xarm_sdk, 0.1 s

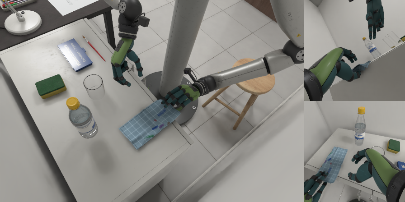R 482 138 107, -6 57 -82, 99 -10 -14, 40, tips 15 19 124, 24 74 126, 6 75 126, -9 40 66, -21 39 60. L 429 269 18, 92 -11 -37, -37 6 -93, 39, tips 15 -20 124, 24 -74 125, 6 -74 125, -10 -40 66, -21 -39 60. Camera 749 451 684, -38 -31 -87, -71 70 6
right.set_servo_cartesian([481.7, 137.7, 106.9, -170.1, -33.9, 78.9])
right.set_gripper_position(357)
right.move_thumb(14.6, 19.1, 124.2)
right.move_index(23.8, 74.3, 125.6)
right.move_middle(6.3, 74.5, 125.7)
right.move_ring(-9.5, 40.2, 65.8)
right.move_little(-21.4, 39.0, 59.8)
left.set_servo_cartesian([428.6, 269.4, 18.2, -112.0, 0.7, -97.1])
left.set_gripper_position(342)
left.move_thumb(15.3, -20.4, 124.0)
left.move_index(23.9, -73.9, 125.3)
left.move_middle(6.1, -74.3, 125.1)
left.move_ring(-10.3, -40.1, 65.8)
left.move_little(-21.2, -39.2, 59.5)

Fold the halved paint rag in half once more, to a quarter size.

right.set_servo_cartesian([481.9, 137.7, 106.8, -170.1, -33.9, 78.9])
right.set_gripper_position(359)
right.move_thumb(14.7, 18.9, 124.2)
right.move_index(23.8, 73.5, 125.7)
right.move_middle(5.5, 74.5, 125.3)
right.move_ring(-9.5, 39.9, 65.1)
right.move_little(-21.1, 38.9, 59.4)
left.set_servo_cartesian([427.5, 269.6, 15.3, -112.0, 0.7, -97.1])
left.set_gripper_position(284)
left.move_thumb(15.3, -23.4, 124.0)
left.move_index(23.9, -69.3, 125.2)
left.move_middle(6.1, -69.8, 125.0)
left.move_ring(-10.3, -40.2, 66.5)
left.move_little(-21.6, -39.2, 59.4)
